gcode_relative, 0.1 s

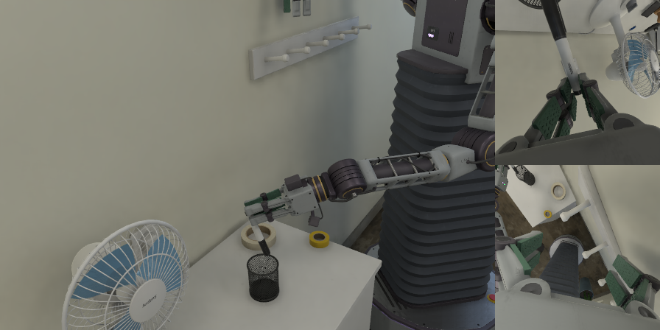R 570 -12 644, 0 0 -100, 0 -100 0, 112. L 779 411 253, 95 -7 -30, 9 99 6, 16. Camera 859 1197 779, -8 -89 -45, -99 12 -7

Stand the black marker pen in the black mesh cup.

T1 G91 G1 X0.3 Y-0.3 Z-0.1
T2 G91 G1 X2.9 Y1.3 Z0.0 A-1.1 B-0.2 C1.3 S0.4
